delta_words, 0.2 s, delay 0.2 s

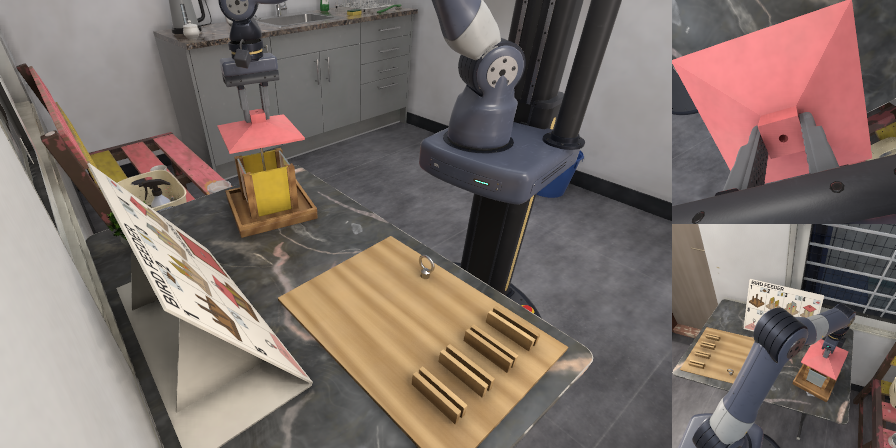R -187 296 867, 0 100 0, -93 0 -38, 31. Base. Camera 545, -2 57 82, 100 4 0

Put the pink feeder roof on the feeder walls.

R left 1 down 5 away 1 close 31 B500500500
